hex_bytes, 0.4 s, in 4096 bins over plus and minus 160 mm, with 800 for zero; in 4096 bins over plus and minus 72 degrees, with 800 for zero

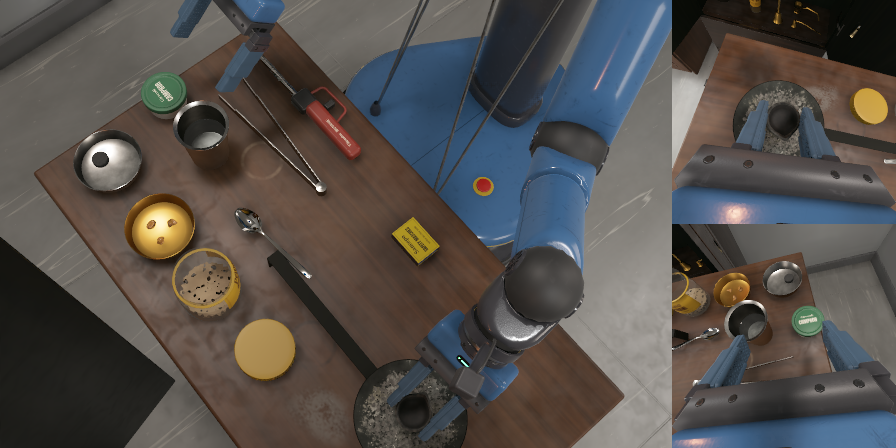R -163 862 553, -56 71 -44, -62 0 79, 94. L 98 890 102, -51 72 -47, -68 0 74, 41. Camera 985, 1 94 35, 100 -1 0

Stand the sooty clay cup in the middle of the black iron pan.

8008018008008008000007007FE915800800800A1E
